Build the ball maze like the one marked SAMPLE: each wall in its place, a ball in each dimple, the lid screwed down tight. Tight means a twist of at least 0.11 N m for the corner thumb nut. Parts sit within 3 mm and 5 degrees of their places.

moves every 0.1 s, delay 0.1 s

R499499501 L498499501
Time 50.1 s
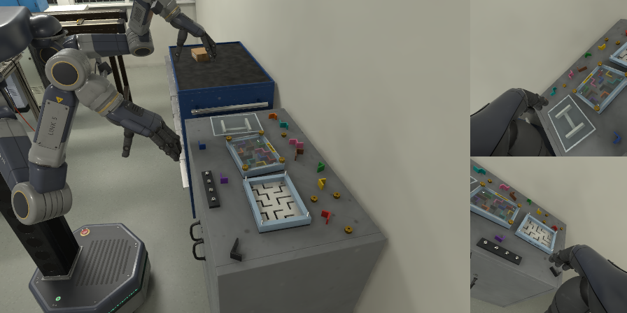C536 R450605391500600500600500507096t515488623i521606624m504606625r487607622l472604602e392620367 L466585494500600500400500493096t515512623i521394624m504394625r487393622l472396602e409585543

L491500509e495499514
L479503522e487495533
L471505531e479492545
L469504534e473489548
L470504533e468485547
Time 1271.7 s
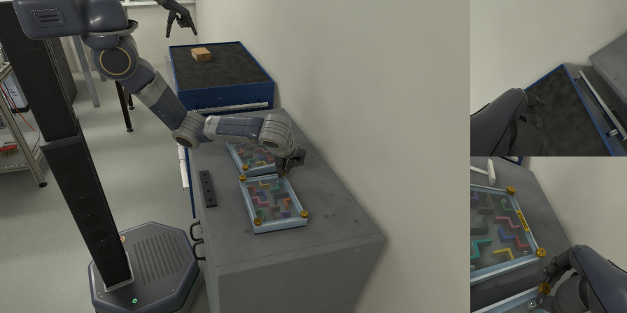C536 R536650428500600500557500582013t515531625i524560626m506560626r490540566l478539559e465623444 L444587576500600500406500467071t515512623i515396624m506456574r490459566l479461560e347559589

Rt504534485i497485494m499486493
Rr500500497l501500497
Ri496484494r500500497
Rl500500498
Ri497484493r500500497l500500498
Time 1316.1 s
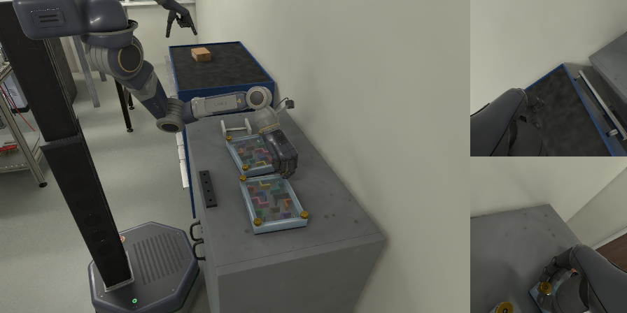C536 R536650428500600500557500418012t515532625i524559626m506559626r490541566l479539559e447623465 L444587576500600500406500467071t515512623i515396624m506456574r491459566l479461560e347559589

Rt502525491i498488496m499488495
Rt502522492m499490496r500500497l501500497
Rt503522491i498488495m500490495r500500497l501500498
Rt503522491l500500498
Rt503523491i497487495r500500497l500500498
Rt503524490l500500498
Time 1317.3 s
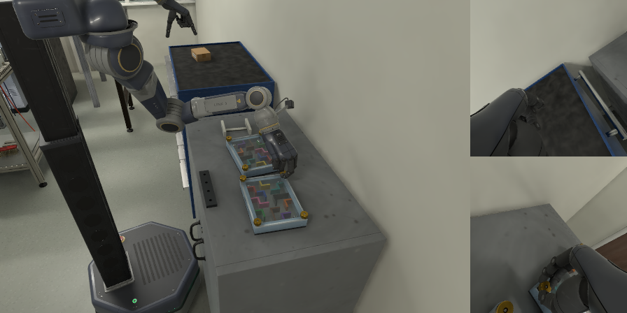C536 R536650428500600500557500418005t515536624i526557625m506556624r490542557l479541552e447623465 L444587576500600500406500467071t515512623i515396624m506456574r491459566l479461560e347559589

Rl500501499
hold
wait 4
R500499499500505500500
R500500498500509500500
R500500498500506500500
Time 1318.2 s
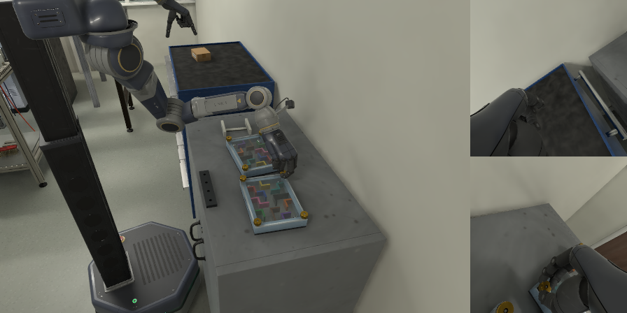C536 R536650428500600500555500416005t514536624i525557625m506556625r490543556l479542551e447622466 L444587576500600500406500467071t515512623i515396624m506456574r491459566l479461560e347559589

Rt507529486
hold
hold
hold
Ri495483492
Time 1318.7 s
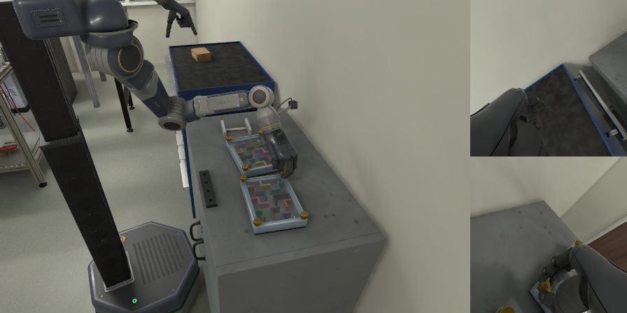C536 R536650428500600500551500414005t515537624i525558625m506556624r490543556l479542551e448621466 L444587576500600500406500467071t515512623i515396624m506456574r491459566l479461560e347559589

hold
hold
hold
Rt502528487i498480492m500490495
R500499499i499483493m500489494
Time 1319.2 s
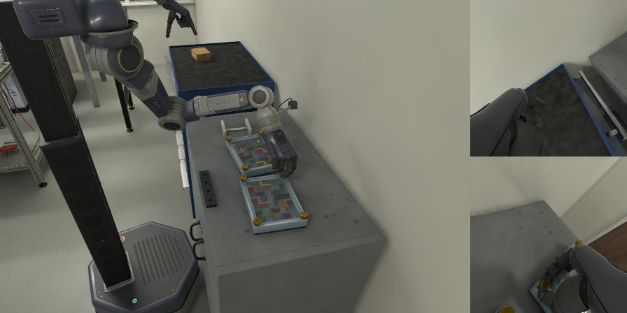C536 R536651428500600500551500414002t518539623i522559625m506553623r490543556l478542551e448622466 L444587576500600500406500467071t515512623i515396624m506456574r491459566l479461560e347559589

Rt500527487i499481493
Ri498479492m499498499
Rt501526487m499499501
Rt503526487
Rt505525488
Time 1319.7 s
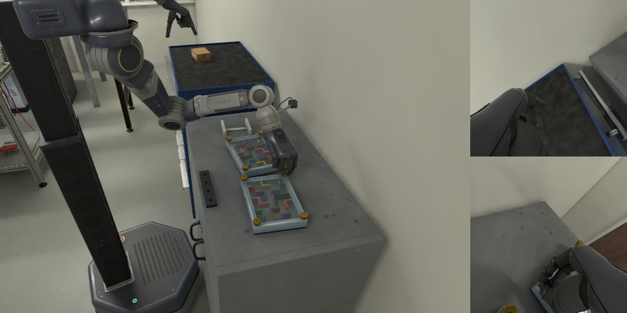C536 R537650429500600500551499414000t516543622i525557625m505541617r490543556l479542551e449621467 L444587577500600500406500467071t515512623i515396624m506456574r491459566l479461560e347559589

Rt503522489m500501501
Rt502511494i498492497m500499500
hold
hold
R499502494500506501500
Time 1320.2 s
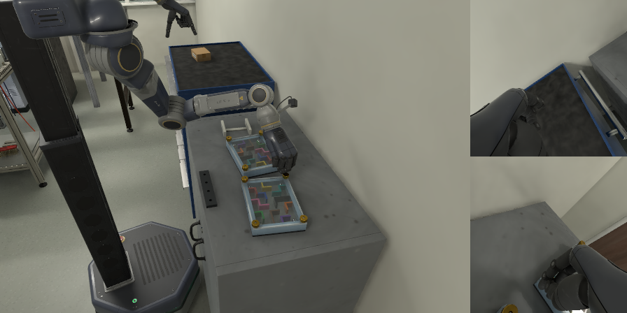C536 R536650429501600500551500414000t516555617i523548623m505541618r490543556l479542551e449621467 L444587576500600500406500467071t515512623i515396624m506456574r491459566l479461560e347558589

R498502495500510501500
R498502495500507500500
R498502495500503500500
hold
hold
